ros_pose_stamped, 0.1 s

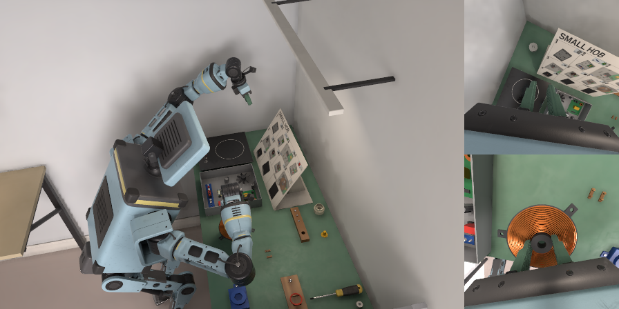R 390 -203 98, 0 0 -100, 28 -96 0, 39. L 663 270 352, 29 -1 -96, 0 -100 1, 22. Base. Camera 122 -1174 1454, 21 70 -68, 93 -35 -8
right_pose: {position: {x: 0.3899, y: -0.2033, z: 0.0983}, orientation: {x: 0.990, y: 0.141, z: 0.001, w: 0.002}}
right_gripper: {position: 0.0390}
left_pose: {position: {x: 0.6630, y: 0.2701, z: 0.3523}, orientation: {x: 0.989, y: 0.001, z: 0.148, w: 0.006}}
left_gripper: {position: 0.0220}
base: {forward: 0.0000, left: 0.0000, turn_left: 0.000}

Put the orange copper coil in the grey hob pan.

right_pose: {position: {x: 0.4096, y: -0.1554, z: 0.1004}, orientation: {x: 0.983, y: 0.184, z: 0.002, w: 0.000}}
right_gripper: {position: 0.0001}
left_pose: {position: {x: 0.6627, y: 0.2700, z: 0.3525}, orientation: {x: 0.989, y: 0.001, z: 0.149, w: 0.006}}
